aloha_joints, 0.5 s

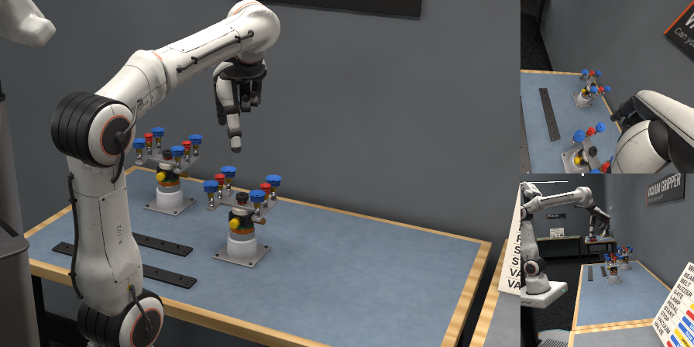R joints -13 -11 94 3 86 -77, 469 216 355, 0 0 -100, 47 88 0, 100, tips 21 -16 175, 21 148 176, 9 62 105, -14 57 94, -30 56 85. Torso joints 405. Camera -455 -955 917, 60 69 -41, 76 -65 1
[-0.233, -0.185, 1.641, 0.060, 1.503, -1.337, 0.73, 0.021, -0.016, 0.175, 0.021, 0.148, 0.176, 0.009, 0.062, 0.105, -0.014, 0.057, 0.094, -0.030, 0.056, 0.085, 0.405]

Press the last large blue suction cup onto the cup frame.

done
